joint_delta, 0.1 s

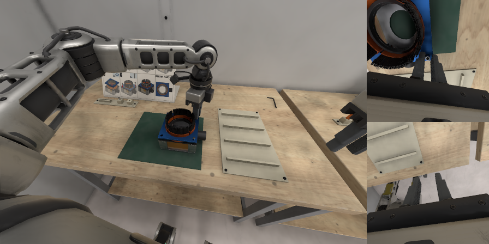R joints 100 64 -80 118 -76 105 48, 363 -263 179, 0 0 -100, 14 -99 0, 30. L joints 97 25 -96 89 -84 87 144, 472 81 89, 0 0 -100, 99 -17 0, 13. Torso joints 428. Base. Head 17 45. Camera 118 24 401, 67 21 -71, 30 -95 0

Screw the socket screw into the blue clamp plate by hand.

R496502497503495495500500 L499500493500500493545500 T504 B500500500
